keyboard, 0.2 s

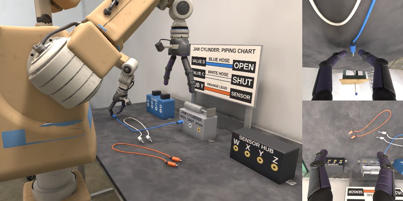R 90 136 740, 0 100 0, -48 0 88, 126, tips 0 -74 146, 0 74 147. L -205 394 1239, -33 90 29, -67 0 -74, 28, tips 0 23 146, 0 -22 146. Base. Camera 426, 0 25 97, 100 -1 0

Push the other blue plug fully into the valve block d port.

L> d1 f5 s1
